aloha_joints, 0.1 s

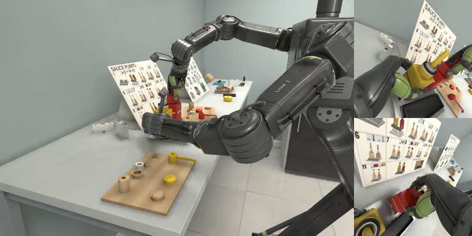R joints 105 6 -113 80 81 -97 134, 536 -64 142, 0 0 -100, 47 -88 0, 46, tips 12 16 124, 24 77 125, 6 76 125, -10 43 56, -22 42 51. L joints 47 41 -64 83 131 -25 3, 544 55 77, -16 -93 -32, -99 16 3, 51, tips 15 -14 124, 24 -80 126, 6 -80 126, -10 -43 56, -22 -42 51. Torso joints 454. Base. Camera 232 896 372, 27 -91 -31, -96 -29 0
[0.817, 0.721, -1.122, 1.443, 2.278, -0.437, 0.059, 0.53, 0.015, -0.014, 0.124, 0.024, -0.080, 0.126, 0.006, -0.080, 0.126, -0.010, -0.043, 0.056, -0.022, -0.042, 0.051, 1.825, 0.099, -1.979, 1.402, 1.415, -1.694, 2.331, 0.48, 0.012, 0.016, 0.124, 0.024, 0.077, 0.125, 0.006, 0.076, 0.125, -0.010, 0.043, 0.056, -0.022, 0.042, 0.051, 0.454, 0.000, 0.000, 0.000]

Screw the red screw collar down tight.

[0.818, 0.722, -1.123, 1.443, 2.279, -0.441, 0.061, 0.38, 0.017, -0.034, 0.121, 0.022, -0.070, 0.124, 0.006, -0.067, 0.123, -0.011, -0.042, 0.056, -0.021, -0.042, 0.050, 1.822, 0.098, -1.977, 1.396, 1.419, -1.692, 2.331, 0.32, 0.022, 0.034, 0.122, 0.023, 0.068, 0.124, 0.005, 0.067, 0.123, -0.010, 0.042, 0.056, -0.022, 0.042, 0.051, 0.454, 0.000, 0.000, 0.000]
